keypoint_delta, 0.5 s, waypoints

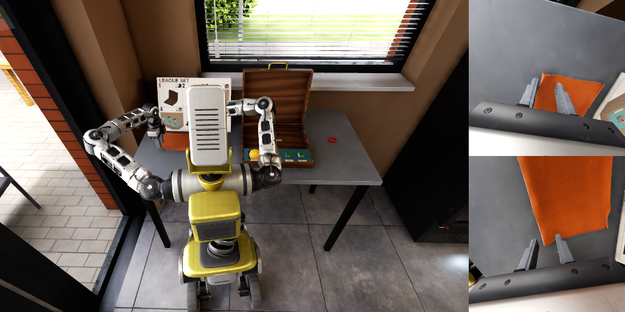R -143 822 948, 0 100 2, 5 -2 100, 34. L -402 823 961, 0 100 1, 5 -1 100, 34. Base. Camera 860, 0 69 72, 100 1 0

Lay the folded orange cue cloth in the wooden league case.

R501524503501501509500501489 L501524503500499490501499510 B500500500
